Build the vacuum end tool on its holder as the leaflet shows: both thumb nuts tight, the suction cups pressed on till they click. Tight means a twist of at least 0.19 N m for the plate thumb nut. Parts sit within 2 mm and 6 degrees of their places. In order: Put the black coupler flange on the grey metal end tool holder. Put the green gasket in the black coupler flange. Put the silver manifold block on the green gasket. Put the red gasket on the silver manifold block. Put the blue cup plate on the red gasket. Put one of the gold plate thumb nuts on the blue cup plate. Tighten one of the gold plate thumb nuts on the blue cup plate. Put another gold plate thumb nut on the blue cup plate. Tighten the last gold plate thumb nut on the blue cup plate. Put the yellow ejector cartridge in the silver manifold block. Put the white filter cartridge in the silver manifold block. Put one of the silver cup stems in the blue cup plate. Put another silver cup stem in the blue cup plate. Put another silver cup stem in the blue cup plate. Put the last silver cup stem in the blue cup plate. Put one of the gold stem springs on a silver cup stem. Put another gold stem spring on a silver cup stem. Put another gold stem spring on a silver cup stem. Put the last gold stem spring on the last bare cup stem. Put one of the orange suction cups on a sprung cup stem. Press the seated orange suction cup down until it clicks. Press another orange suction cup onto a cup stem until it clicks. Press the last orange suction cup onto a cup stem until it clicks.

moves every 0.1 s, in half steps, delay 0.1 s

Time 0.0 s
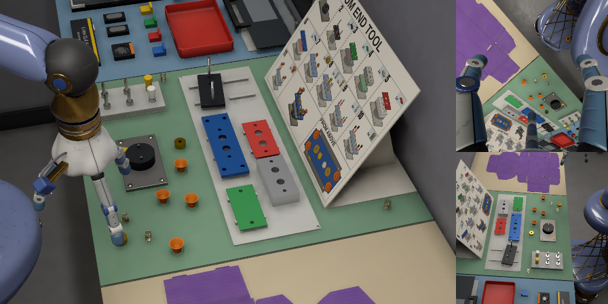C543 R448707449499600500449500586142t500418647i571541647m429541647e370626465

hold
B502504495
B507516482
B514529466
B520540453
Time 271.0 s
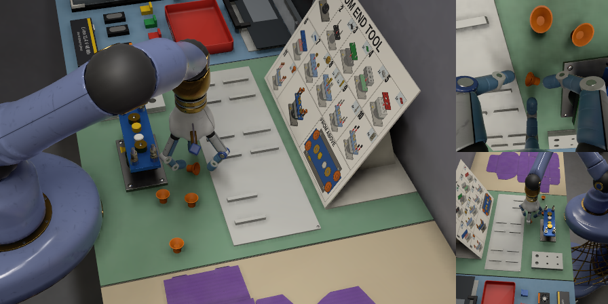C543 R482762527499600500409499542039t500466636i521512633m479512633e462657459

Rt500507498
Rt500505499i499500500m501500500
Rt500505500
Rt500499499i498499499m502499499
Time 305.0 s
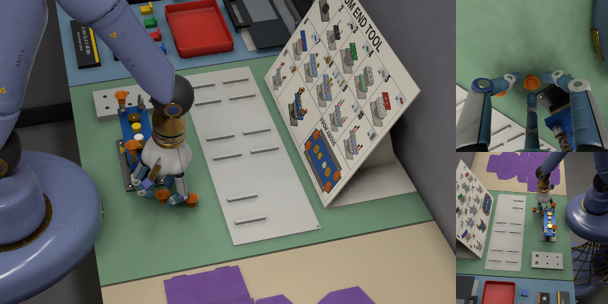C543 R468765507487599506436487576038t500473647i524513647m477513647e434634495

R500504500
Rt500504500i495498500m505497500
hold
hold
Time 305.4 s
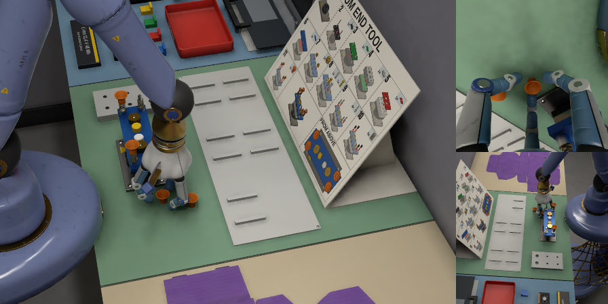C543 R468765507487599506436487576034t500474646i522513647m478512647e434634495

Rt500504500i495497500m505497500
Rt500504500i496497500m505497500
Rt500504500i496497500m505497500
Rt500505500i495497500m505497500
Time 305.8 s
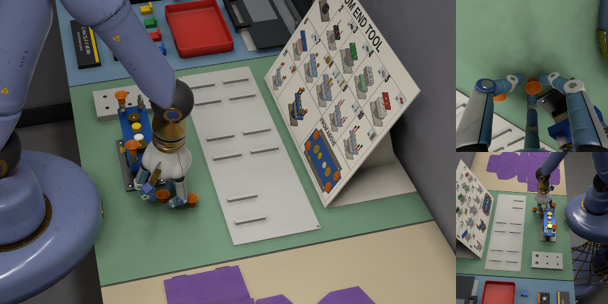C543 R468765507487599506436488576025t500478646i517510647m483509647e434634495

Ri495497500m505497500
Rt500504500i495497500m505497500
Rt500505500i495497499m505497499
Ri495497499m506497499
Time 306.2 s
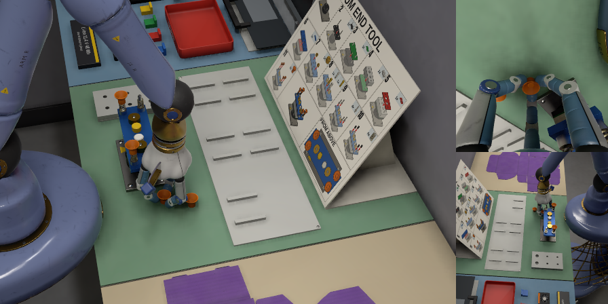C543 R468766507487599506436487576013t500482647i512507647m489506647e434634495

Rt500501499i497499498m503498498
Rt500504498i493496496m507496496
Rt500508496i489494494m511494493
Rt500509496i489494494m511494493
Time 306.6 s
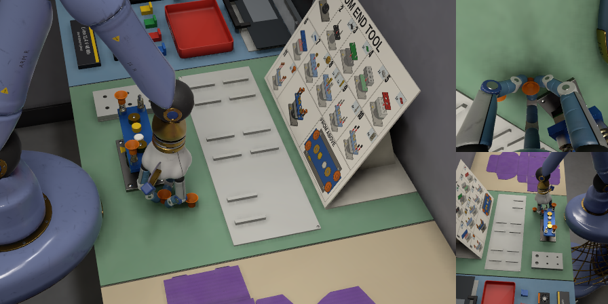C543 R468766507487599506436487576010t500483646i510506646m491505647e434634495

R499486501500502500500
R499462501499510499500
R499440501496520499500
R500426500494528497500
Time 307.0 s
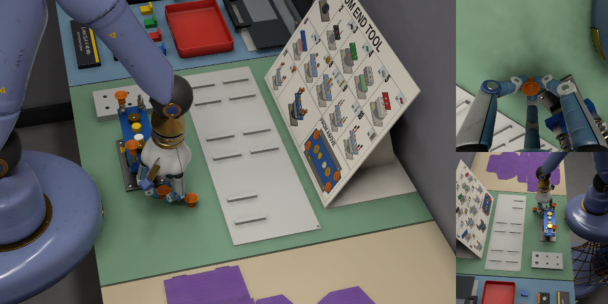C543 R468762507488599506439488578009t500484646i510505646m492505646e430632494

R500420503494532497500
R499420504494534497500
R499422504494534497500i491494494m509493494
R497422506496534496500
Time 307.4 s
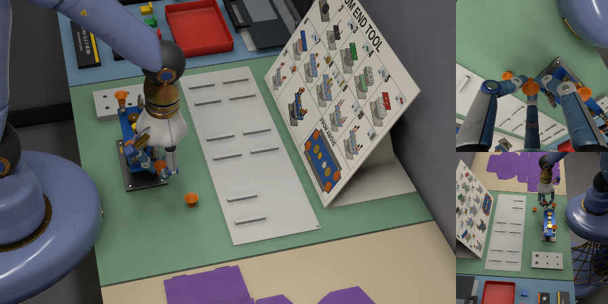C543 R468744508492600504459493591009t500484646i510505646m492505646e415627488

R495428512496532496500
R492436517496530496500
R491454524497526497500
R489474530499522499500
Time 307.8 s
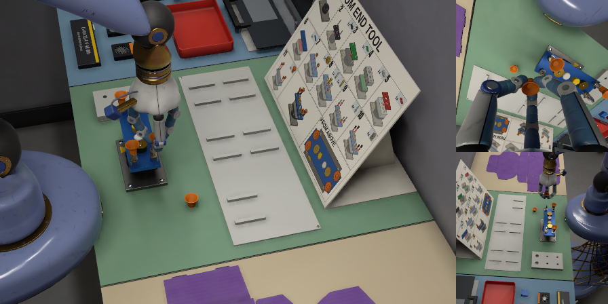C543 R467729510496600502482497598009t500484646i509505646m492505646e403626482

R490502529499520499500
R493530523497522497500
R495544514497518497500
R496544504
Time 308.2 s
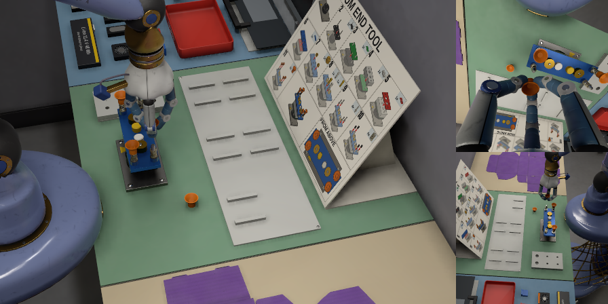C543 R465729516499600500499500600008t500484646i509505646m492505646e403626483

R497532500501502499500
hold
hold
hold
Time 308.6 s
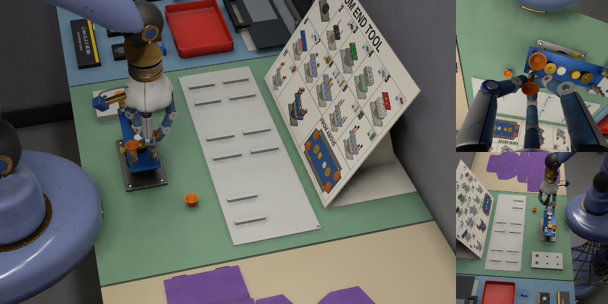C543 R464736517500600500503500600008t500484646i509505646m492505646e406626485

Ri492494495m508492494
R500502500504500498500
R501506501511500497500
R503506503511500497500
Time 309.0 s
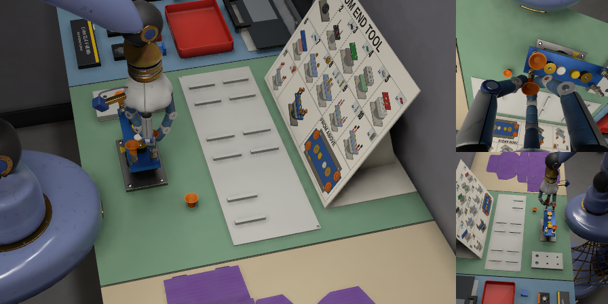C543 R464736517500600502503498600009t500484646i509505646m491505646e405626485

R501504501507500498500
hold
hold
hold
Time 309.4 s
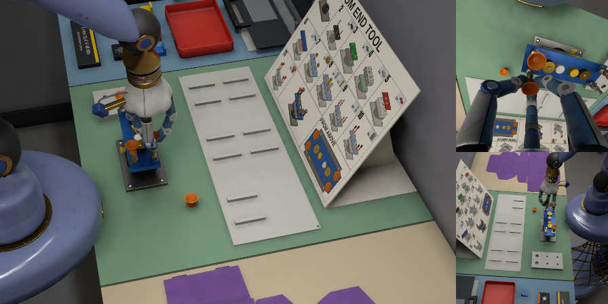C543 R464737517502600507503493600009t500484646i509505646m491505646e404626484

R499500501
R497504500
R499508499t500509496i493493496m508493495
R501510499
R500508500
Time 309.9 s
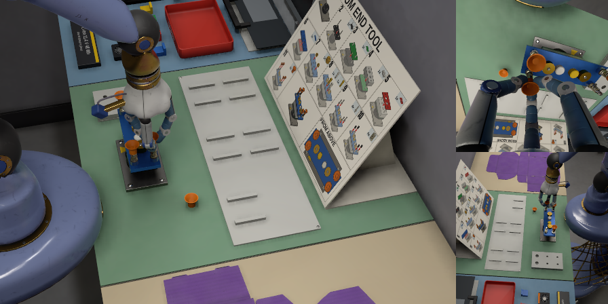C543 R464738517502600507503493600009t500484646i509505646m491505646e405626484

hold
hold
hold
R501508499
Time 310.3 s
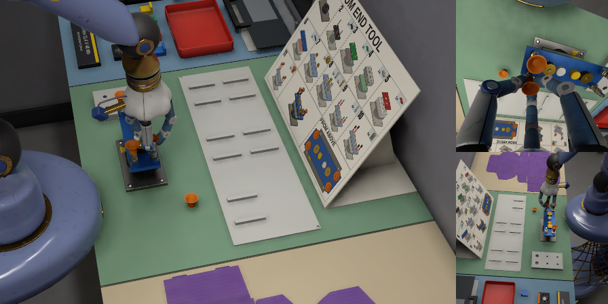C543 R464739517502600507503493600009t500484646i510505646m491505646e405626484

R503516500
R501512501
hold
R500500500
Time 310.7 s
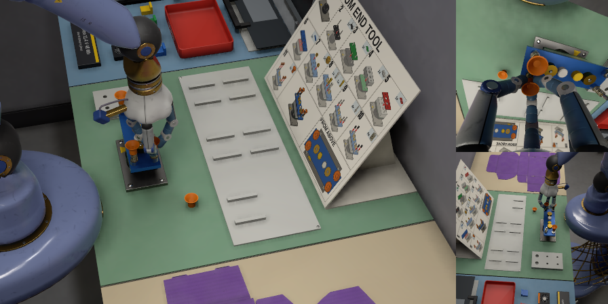C543 R464740517502600507503493600009t500484646i510505646m491504646e407626485

R500496500
R499494499
R499492499
R500494500
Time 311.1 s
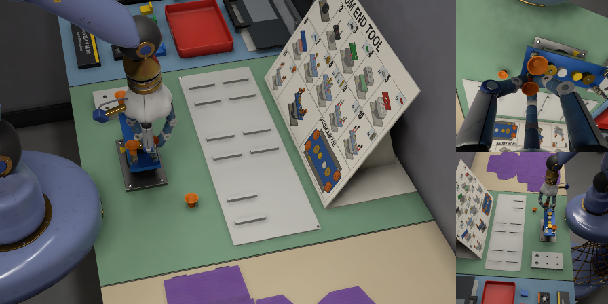C543 R464740517502600507503493600009t500484646i510505646m491505646e406626485

hold
hold
R500504500
R501508501t500507497i494496497m506494497
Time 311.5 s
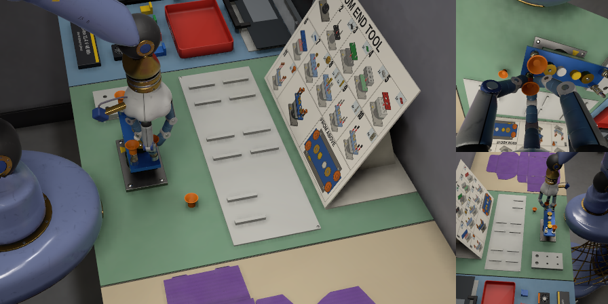C543 R464739517502600507503493600009t500484646i510505646m491505646e406626485

R501506501t500502499i498498499m502498499
R500504500t500499500i501500500m499500500
Rt500499500i501500500m499501500
Rt500498500i502501500m498501500
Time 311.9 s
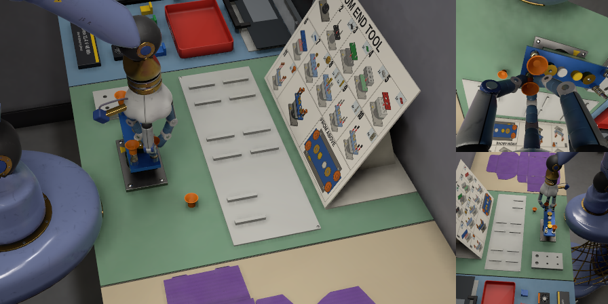C543 R464740517502600507503493600010t500482646i510505646m491505647e407626485

Rt500498500i502501500m498501500
Rt500494500i507504500m494504500
Rt500491500i510506500m489506500
Rt500494500m490506500
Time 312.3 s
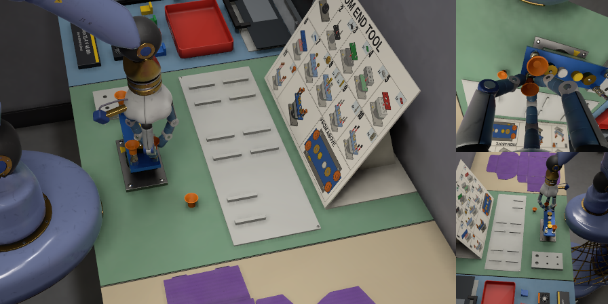C543 R464741517502600507503493600016t500479646i513507646m488506647e407626485

Rt500498500
Rt500502500i502502500
R500486500
R500466500t500501500
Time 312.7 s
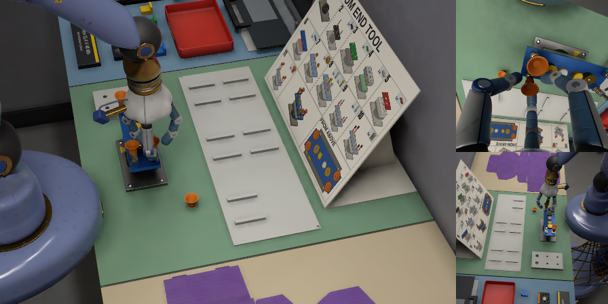C543 R464741517502600507503493600034t500474647i521512646m479512647e407626485

R504454496500502500500
R511454491499506501500t500499500i501501500
R528468482499510501500t500498500i502501500m498501500
R544486470496514502500
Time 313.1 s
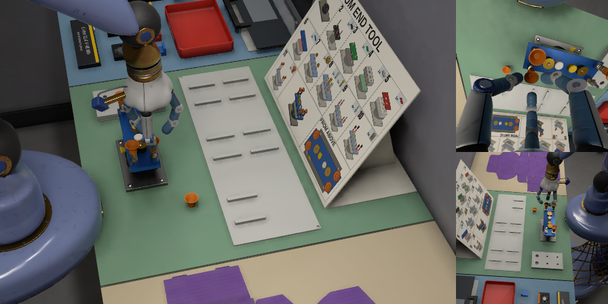C543 R466731516502600507506493600034t500475647i522512646m478512647e402626482

R548506465496516502500
R542522466497514500500
R537544469497516500500
R537570472496520502500
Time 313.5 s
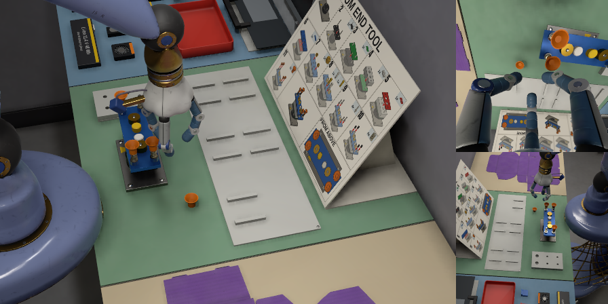C543 R475732509501600505516495599037t500473647i523513646m476513647e409626485

R532584480496522502500
R519590488496524502500
R507582493497518500500
R501566496499512499500e545520531
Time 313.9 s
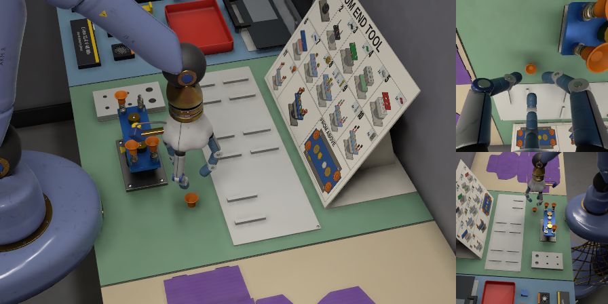C543 R482750504499600502532499595038t500473647i523513646m476513647e425630492

R499540499499508499500e525514523
Re509506508
R500502500
hold
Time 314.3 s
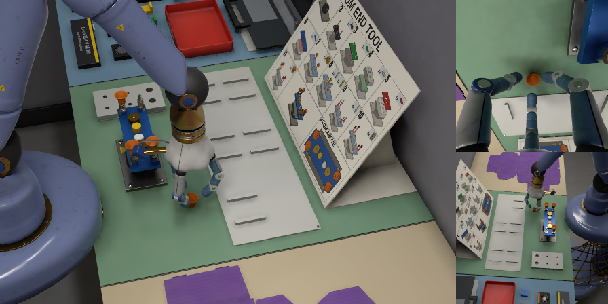C543 R482760504499600501538500592038t500473647i523513646m476513647e432633496

hold
hold
R499512501
R499524504499498499500
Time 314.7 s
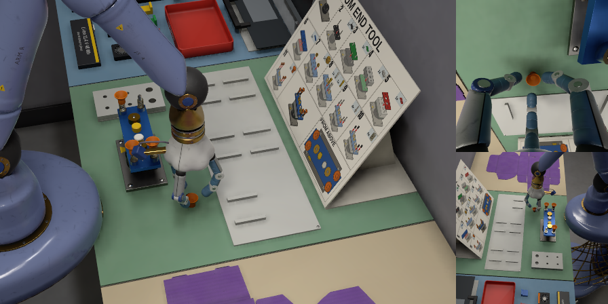C543 R482761504499600501538499592038t500473647i523513646m476513647e433634497

R500528506
R500526503
R499516499
hold
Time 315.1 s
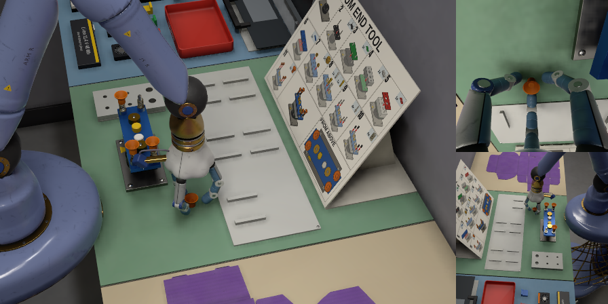C543 R482766504500600500538500593038t500473647i523513646m476513647e436636499

hold
Rt500503500i498499500m503499500
Rt500505500i496498500m505498500
hold
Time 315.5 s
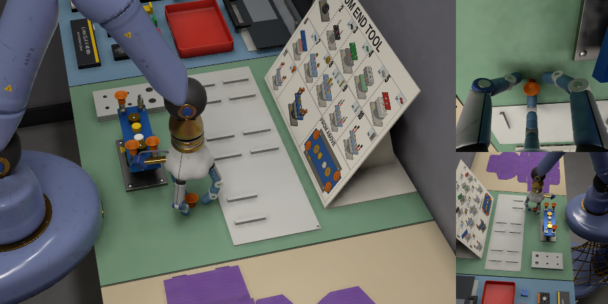C543 R482766504500600500538500593035t500475647i522513646m477513647e436636498

Rt500505500i496498500m504497500
Rt500505500i496498500m504497500
Rt500505500i496498500m504497500
Rt500505500i496498500m505497500
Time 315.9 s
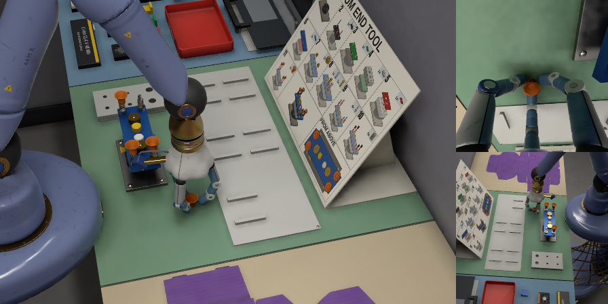C543 R482766504500600500538500593022t500482647i517510647m483509647e436636498

Rt500505500i496498500m505498500
Rt500505500i496497500m505497500
Rt500505500i496497500m505497500
Rt500505500i496497500m505497500
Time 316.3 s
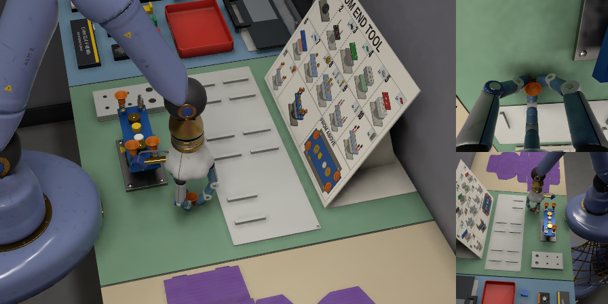C543 R482766504500600500538500593013t500487647i514508647m487507647e436636498

Rt500502499i497499499m503498498
Rt500505497i493496496m507496495
Rt500508495i489494493m511493492
Rt500509495i489493493m512493493
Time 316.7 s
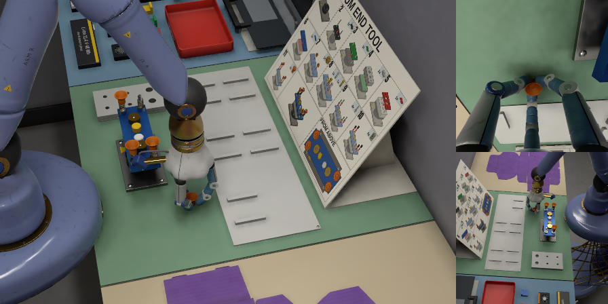C543 R482766504500600500538500593011t500488647i512507647m488507647e436636498

R500494500t500508496i490494494
R500470500500498500500
R499442501500496500500
R493418510500494500500m511493494
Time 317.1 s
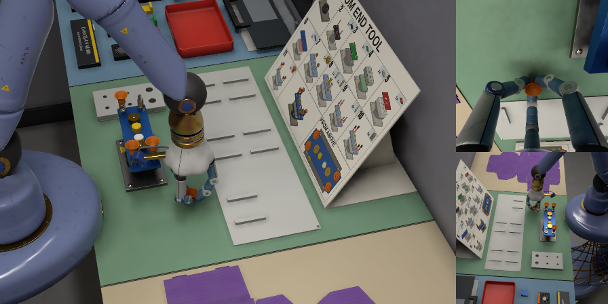C543 R482761504500600500537500593010t500488646i512507646m489507646e434634498

R490404520500490500500
R485402535500490503500
R477406549500490503500
R469426564499490501500
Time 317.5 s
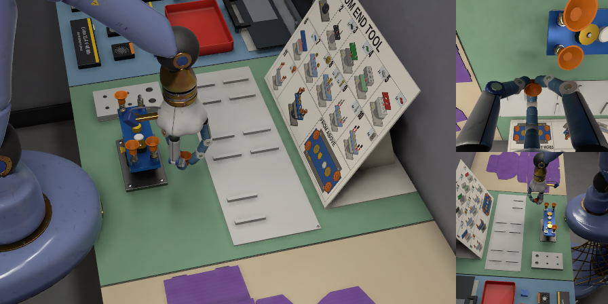C543 R479741510500600501530499595010t500488646i512507646m489507646e419628491

R458446578500490500500
R451470588501490501500
R446488594500488503500
R446498597500488503500
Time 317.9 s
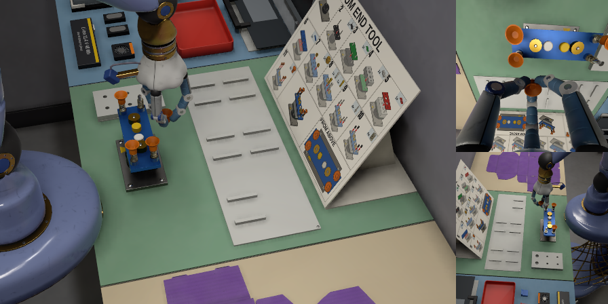C543 R469730528500600500523500597010t500488646i512507646m488507646e410627489

R448504596501490501500
R451508588501492501500
R458512578501492501500
R475522551
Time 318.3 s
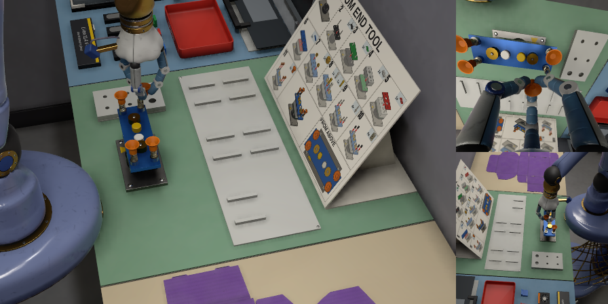C543 R458732548500600499515501599010t500488646i512507646m488507646e411627495

R490528523
R497518506
R500506500
hold
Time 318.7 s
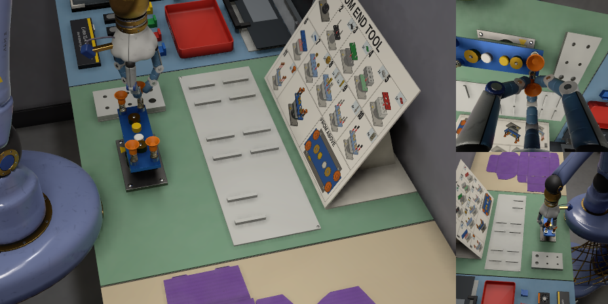C543 R455736553499600500514500599010t500488646i512507646m488507646e414629499

hold
hold
R499502499513498498500
R500504497521498498500
R500502497515500498500
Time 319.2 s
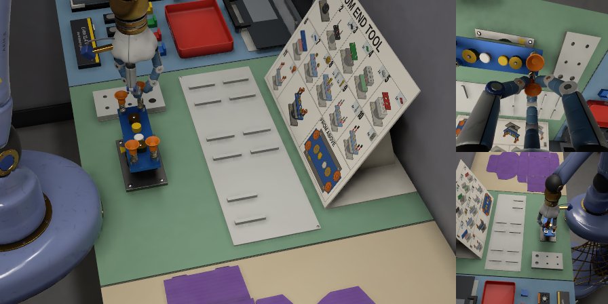C543 R455736553500600504514496599010t500488646i512507646m488507646e413628498

R500500500
R500500500
hold
hold
hold
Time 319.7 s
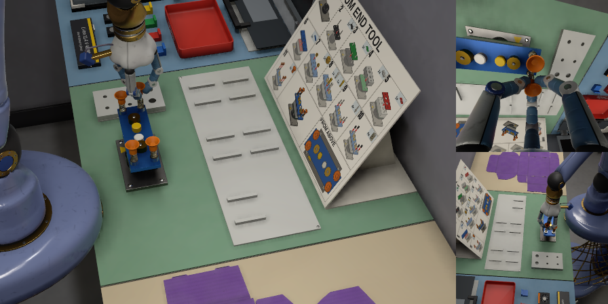C543 R455737553501599511514489599010t500488646i512507646m488507646e411628496

R500502500499500499500
R501504501496500499500
R501508501
R501510499
R501506499
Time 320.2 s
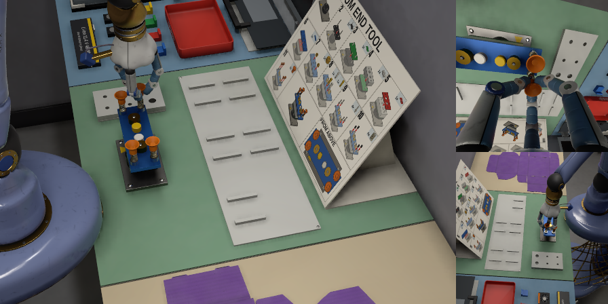C543 R456738553501600509514491599010t500488646i512507646m488507646e412628497

R500502500
hold
hold
R500508500
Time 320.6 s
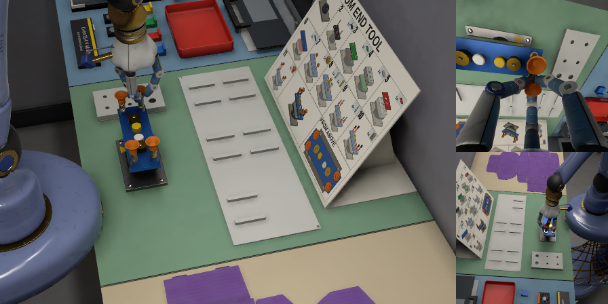C543 R456739553501600509513491599010t500488646i512507646m488507646e413628497

R499516499
R499512499
hold
R501500499
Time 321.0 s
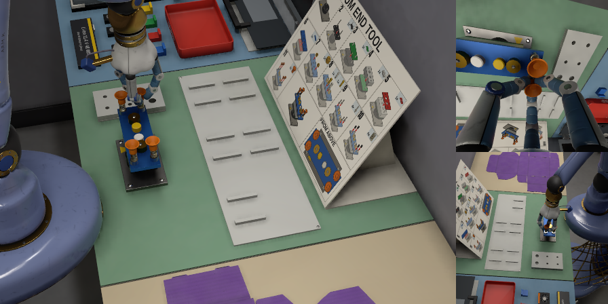C543 R456740553502600509513491599009t500489646i511507646m488507646e413628498

R501496499
R500492500
R500490500
R500494500
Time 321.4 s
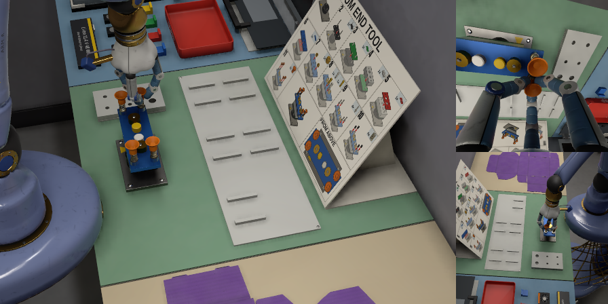C543 R456739553501600509513491599009t500488646i511507646m488507646e413628497

hold
Rt499508496i491495496
hold
R500500500
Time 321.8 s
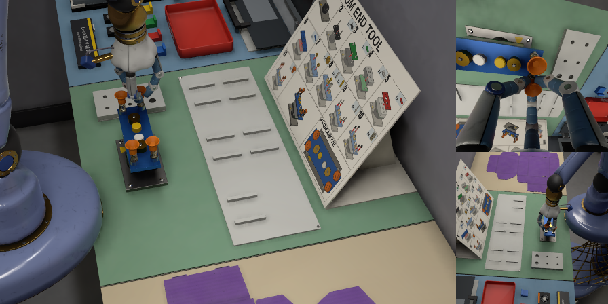C543 R456739553501600509513491599010t500489646i512507646m488507646e413628497

R500508500
R500516500
R500512500
R500504500
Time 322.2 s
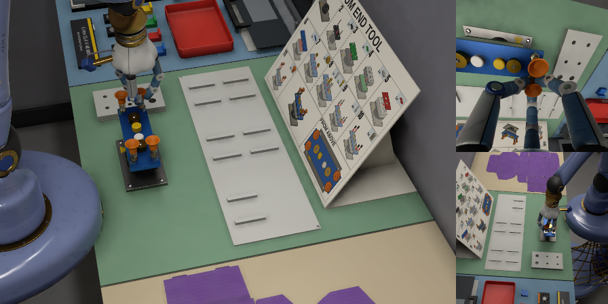C543 R456741553502600509513491599009t500489646i512507646m488507646e414628498

R499500499
R500494497
R500492500
R500492500
